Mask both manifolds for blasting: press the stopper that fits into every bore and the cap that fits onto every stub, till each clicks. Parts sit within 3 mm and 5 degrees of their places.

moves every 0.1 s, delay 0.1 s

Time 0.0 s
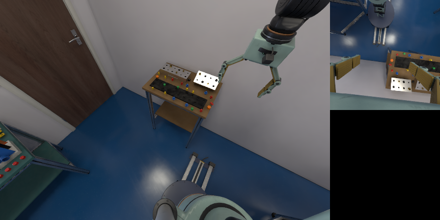C556 R589606352502600499414502551176e565443268 E532556

hold
B504500500
B513500500
B525500500
B537500500
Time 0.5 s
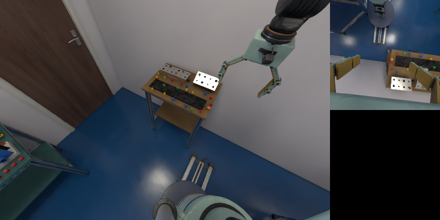C556 R589606352502600499414502551176e565443268 E532556

B546500500
B553500500
B557500500
B559500500
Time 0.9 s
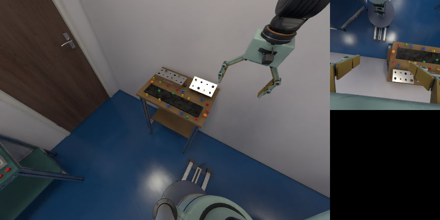C556 R589606352502600499414502551176e565443267 E532556

B557500500
B551500501
B544500501
B535500500
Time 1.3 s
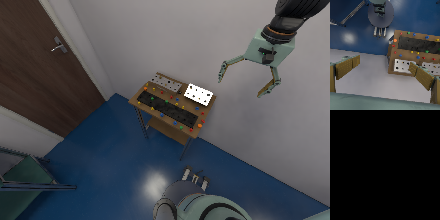C556 R589606352501600499414502551176e565443268 E532556

B523500500
B511500500
hold
hold
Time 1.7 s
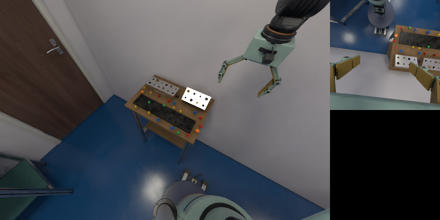C556 R589606352501600498414502551176e565444268 E532556

hold
hold
hold
R493504503500499500493
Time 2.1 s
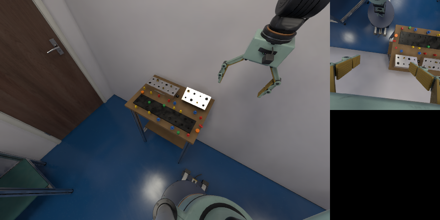C556 R589606352501600499414502551176e565443268 E532556

R485508507500497500477
R476513512500496500500
R471516515500495500464
R468518517500494500500
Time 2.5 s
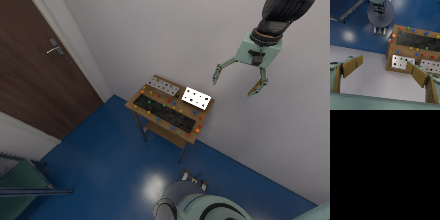C556 R580611357502600498411503546146e562446274 E532556

R467520517501493501474
R466519518501493501500
R466518518501494501475
R466518518501494501500
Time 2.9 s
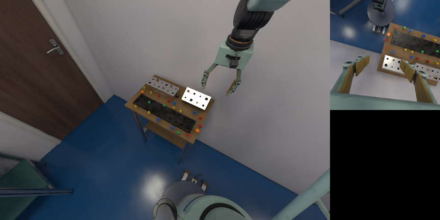C556 R565620364503600498407504537111e556450285 E532556

R467518516501494502476
R467519517501494502500
R467519516501494502481
R471517514502494502500
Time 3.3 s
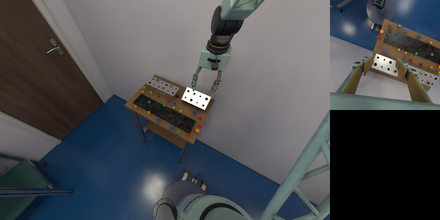C556 R550628372503600498404503528078e549456295 E532556

R476513512502495501492
R482509509501497501500
R487507506501498502500
R494503503
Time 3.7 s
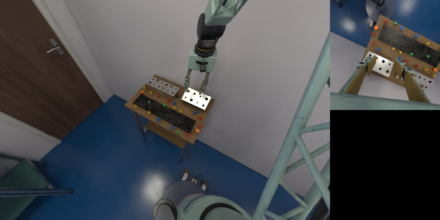C556 R541633376503600498403503523070e544459300 E532556

hold
hold
hold
R495505503500498500496
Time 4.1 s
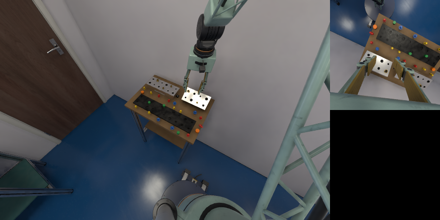C556 R541633376502600499403502523070e545459300 E532556

R489511507500496500487
R482519510500495500500
R479523510500494500486
R476526511501493500500
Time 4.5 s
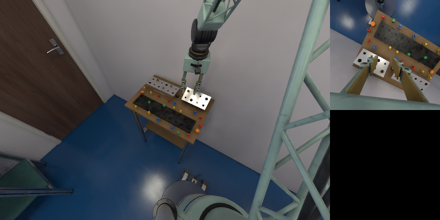C556 R534640380502600499401502515048e540464307 E532556

R474527512501493500489
R474526513501493501500
R475525513501493501493
R478522510501494501500
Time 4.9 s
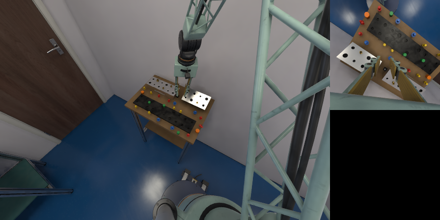C556 R523652385502600499400503504031e532473317 E532556

R481518509502495501497
R486514507502496501500
R490510504501497501500
R495505502
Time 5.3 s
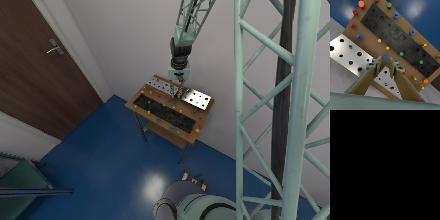C556 R516659388502600499400502498028e528478322 E532556

hold
hold
hold
R501506500
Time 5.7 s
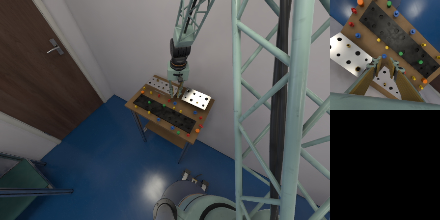C556 R516659388502600500400502498028e528478322 E532556

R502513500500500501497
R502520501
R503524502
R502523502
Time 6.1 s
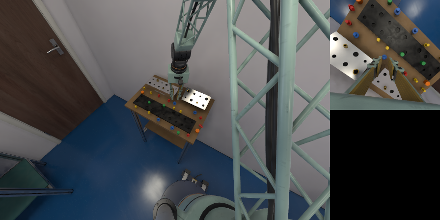C556 R517667389501600500400501498025e528483328 E532556

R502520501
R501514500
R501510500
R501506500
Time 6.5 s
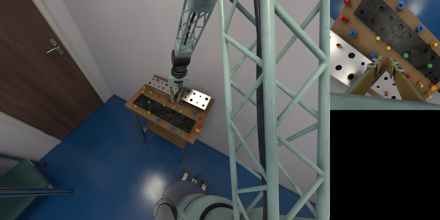C556 R517674389501600500400501498025e528488332 E532556

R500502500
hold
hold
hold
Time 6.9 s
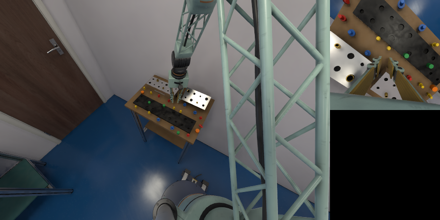C556 R517675389501600500400501498025e528488332 E532556

hold
R502500499501503500500
R505499498501506499500
R508498495501509499500
R510498494502511499500
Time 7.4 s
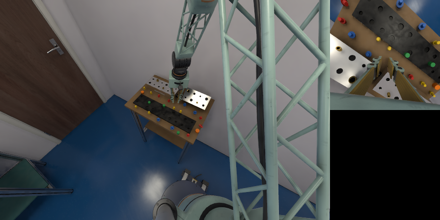C556 R519674388502600501400502506025e529487331 E532556

R511498493502513499500
R511498493502513499500
R512498494502513499500
R513498493501514499500
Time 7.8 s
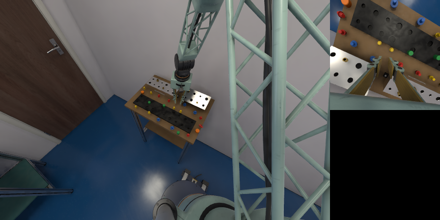C556 R524673385503600504403502526025e531484329 E532556

R513499493502514498500
R514501494502513498500
R514502495502511499500
R514503497502509499500
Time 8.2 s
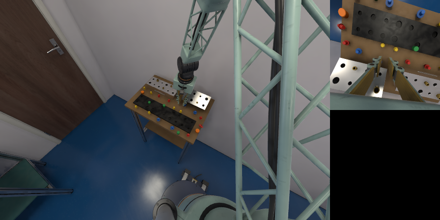C556 R530674382505600507411502545025e533483328 E532556

R511503498501507499500
R509503499501505499500
hold
hold
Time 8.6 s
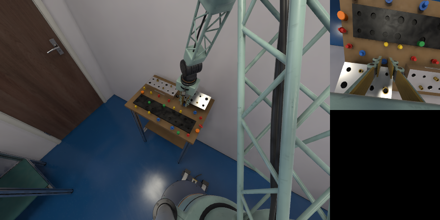C556 R534675382506599508414501552025e535483328 E532556

R500500500
hold
hold
R500502500
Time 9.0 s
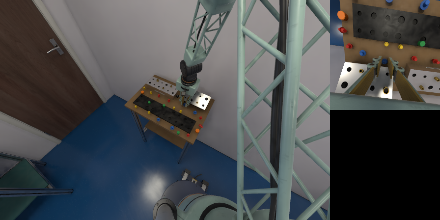C556 R534675382507599508414502552025e535483328 E532556

R501503500
R501504501
R501505501
R500506501
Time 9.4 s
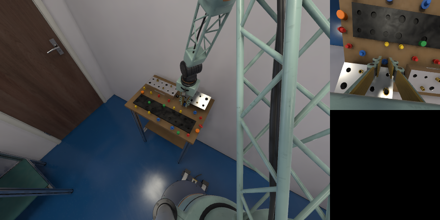C556 R535677382507599508414502552025e535484330 E532556

R500506501
R500505501
R501505501
R501505501
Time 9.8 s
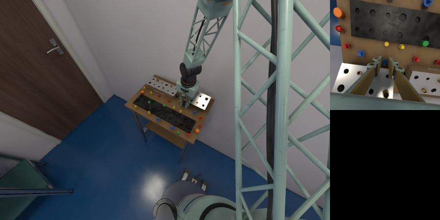C556 R535679382507599508414502552025e535486332 E532556

R501504501
R501503500
R501501500
hold
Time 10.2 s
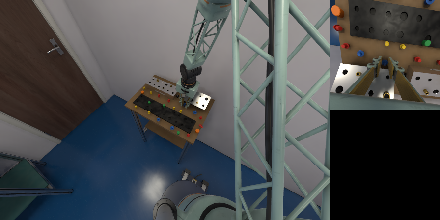C556 R535680382507599508414502552025e535487333 E532556

hold
hold
hold
R500500500500500499485
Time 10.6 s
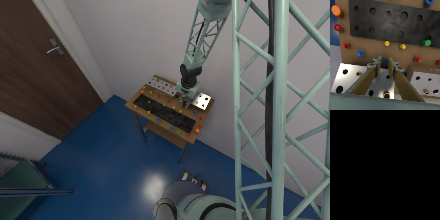C556 R535680382507599508414502552025e535487333 E532556

hold
hold
hold
hold
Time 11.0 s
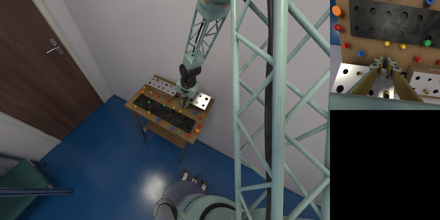C556 R535680382508599508414503552012e535487332 E532556

hold
R500501500499500500494
R500501500499500500494
R500501500500500500494
hold
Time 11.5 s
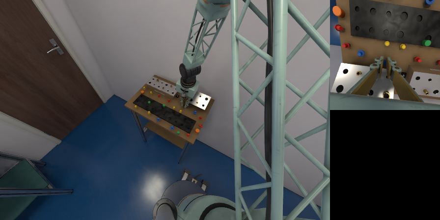C556 R535680383508599507414503552011e535487332 E532556

hold
R499500497
R498499495500500501500
R496497492
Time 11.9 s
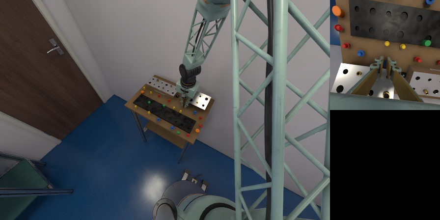C556 R535680382508599508414503552011e534487332 E532556

R495495490
R496493490
R499490492501500500500
R500488493501500499500
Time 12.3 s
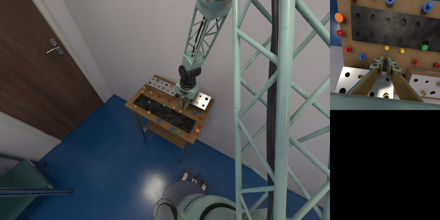C556 R533677378507599509414502552011e534483328 E532556

R500488492501500499500
R500489494501500499500
R500491495501500499500
R500494496
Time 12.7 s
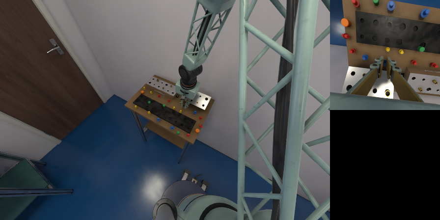C556 R533672375508599511414501552011e533478324 E532556

R500496498500500499500
R500498499
hold
hold
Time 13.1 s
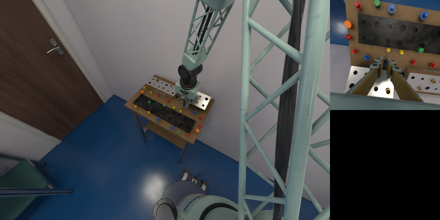C556 R533671374509599512414502551011e533477323 E532556

hold
R500499500
Re501500496
Re501501494
Re501503492
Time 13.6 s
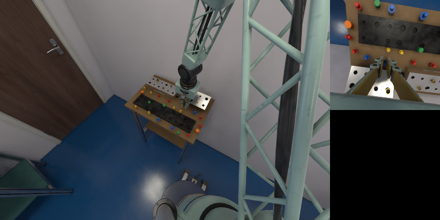C556 R533669374509599512414502551011e533477321 E532556

Re502503491
Re502504489
R500499500e502504487
R500499500500500500500e502505486
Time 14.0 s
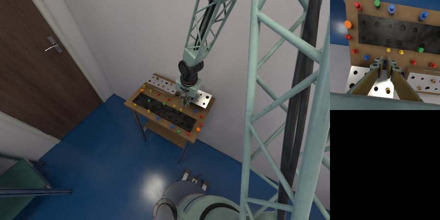C556 R533664374509599512414502551011e534473316 E532556

Re502506485
Re502508484
Re502509484
Re502509484
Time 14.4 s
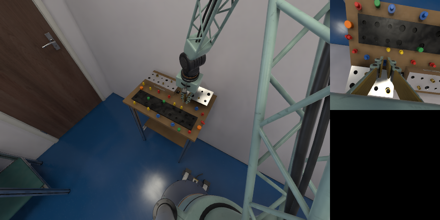C556 R533655374509599512414501551011e535467309 E532556

Re502509484
Re502509484
Re502510485
Re502510485
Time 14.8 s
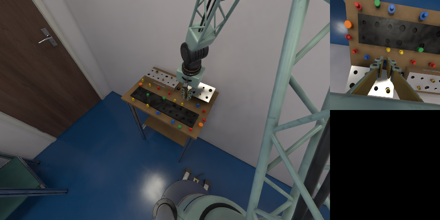C556 R533646374509599512414501551011e536462302 E532556

Re502510486
Re502509488
R500501500e502508489
Re501508491
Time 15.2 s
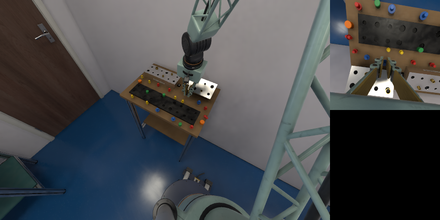C556 R533638374509599512414501551011e537458296 E532556

Re501506493
Re501505495
R500501501
hold
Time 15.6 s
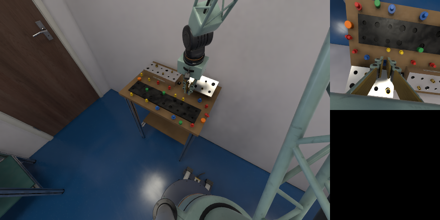C556 R533633374509599512414502551011e537456294 E532556

hold
hold
R501500500
hold
R502500500 B499500502
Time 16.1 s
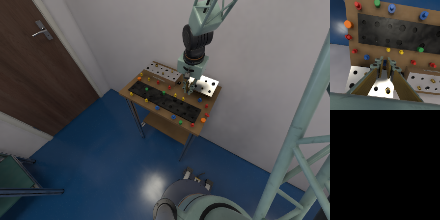C556 R534634374509599512414502551011e537456294 E532556

R504501500500501500500 B499500503
R505500500 B500500504
R507500500500501500500 B500500506
R508500500500501500500 B500500507
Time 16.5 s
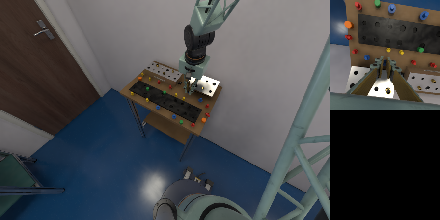C556 R535634374509599512415501552011e538456294 E532556

R509500501500502500500 B500500508
R511500501500502499500 B500500509
R512500500500502499500 B500500510
R513500500500502500500 B500500511
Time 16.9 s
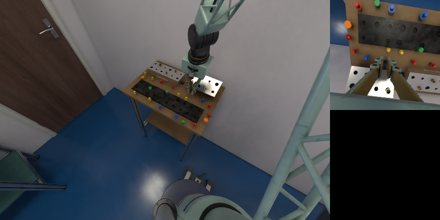C556 R540634374510599511416502554011e540456295 E532556

R514500500500503500500 B500500512
R516501500500503500500 B500500513
R517500500500503499500 B500500514
R518500500500503499500 B500500515
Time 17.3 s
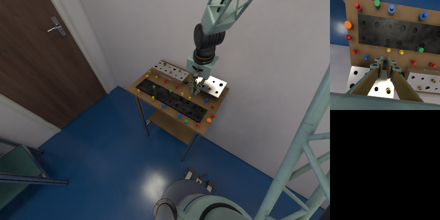C556 R546634374510599511418501558011e544456295 E532556

R519500499500503499500 B500500516
R520500499500503500500 B500500517
R521500499501504500500 B500500517
R522500499500504499500 B500500518
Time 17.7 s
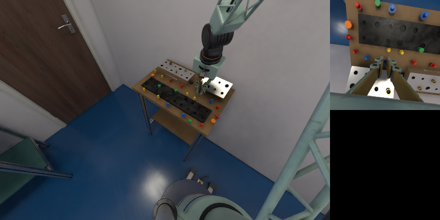C556 R555634374510599511421501562011e548455295 E532556

R523500498500504499500 B500500519
R524500498500504499500 B500500520
R524500497500504499500 B500500521
R525500497500504499500 B500500522
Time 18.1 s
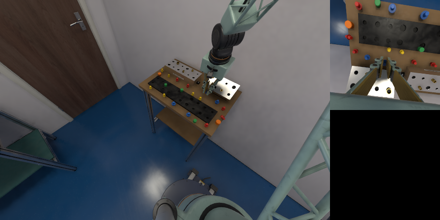C556 R565634373511599510425501567011e553455295 E532556

R526500496500504499500 B500500522
R527500495500505500500 B500500522
R527500495500505500500 B500500523
R527500495500505499500 B500500523
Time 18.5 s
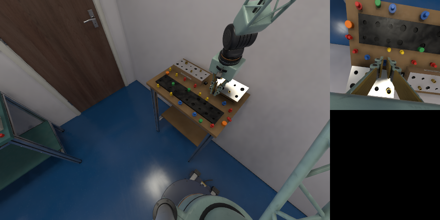C556 R577634372511599510430501572011e559455294 E532556

R527500494500505499500 B500500524
R527500493500505499500 B500500524
R528500493500505499500 B500500524
R528500493500505499500 B500500524
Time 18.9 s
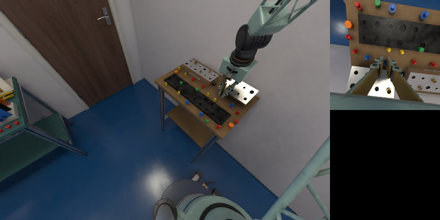C556 R589634369512599509436501577011e566455293 E532556

R528500492500505499500 B500500524
R527500491500505499500 B500500525
R527500490499505499500 B500500525
R527500490499505499500 B500500525
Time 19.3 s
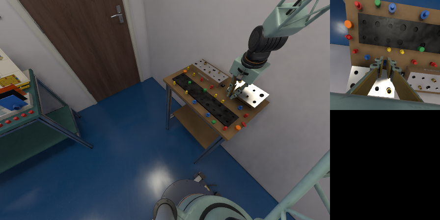C556 R601634365513599508442501581011e572455291 E532556

R528500490500505500500 B500500524
R527500489500505500500 B500500524
R526500488500505499500 B500500524
R525500488500505499500 B500500524
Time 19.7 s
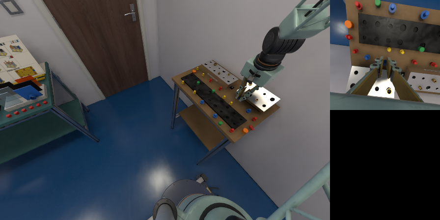C556 R613634361513599507448501585011e578455289 E532556

R525499488500504499500 B500500523
R524499488500504499500 B500500523
R524500488499505499500 B500500523
R523500488499505499500 B500500522
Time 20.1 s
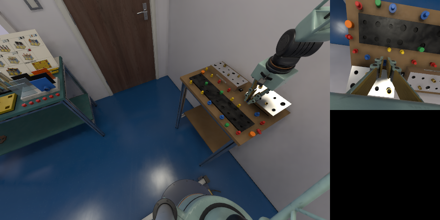C556 R624634355514599506454501589011e584455287 E532556

R522500488500504500500 B500500521
R521500487500504500500 B500500521
R521500487500504499500 B500500520
R519500488500504499500 B500500520
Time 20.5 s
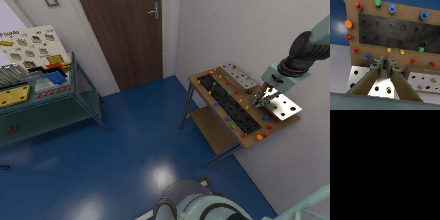C556 R634634350514599505460501592011e589455284 E532556

R518500488500504499500 B500500519
R518500488499504499500 B500500518
R517500488499504500500 B500500517
R516500489500503500500 B500500516
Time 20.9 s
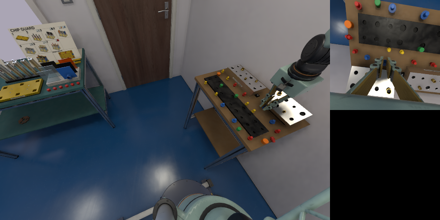C556 R642634344515599504466501594011e593455282 E532556

R515500490500503499500 B500500515
R513500490500503499500 B500500515
R512500490499503500500 B500500514
R512500491499502500500 B500500512
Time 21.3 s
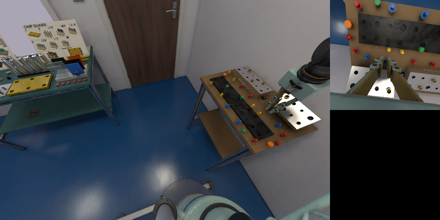C556 R648634340515599503470501595011e597455280 E532556

R511500492500502500500 B500500511
R509500492500502500500 B500500510
R508500493500502499500 B500500509
R507500495500502499500 B500500508
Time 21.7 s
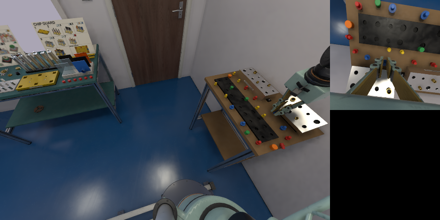C556 R653634336515599503473501596011e599455278 E532556

R506500495 B500500507
R505500495500501500500 B500500506
R504500496 B500500505
R503499497500501500500 B500500504
